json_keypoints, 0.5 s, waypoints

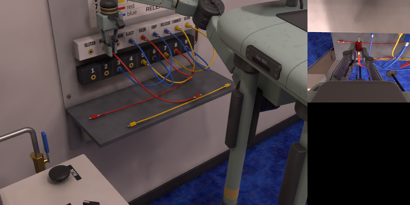R 697 341 1047, 4 1 -100, 28 -96 0, 14. Base. Camera -605 657 1637, 80 -30 -53, -35 -94 -1
{"arm": {"points": [692.2, 339.5, 1166.5, 692.7, 357.0, 1046.6, 702.2, 324.1, 1046.7]}, "base": [0.0, 0.0, 0.000]}

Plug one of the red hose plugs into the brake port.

{"arm": {"points": [703.6, 342.7, 1166.7, 706.2, 353.4, 1046.8, 711.6, 334.1, 1046.9]}, "base": [0.1, 0.0, 0.000]}
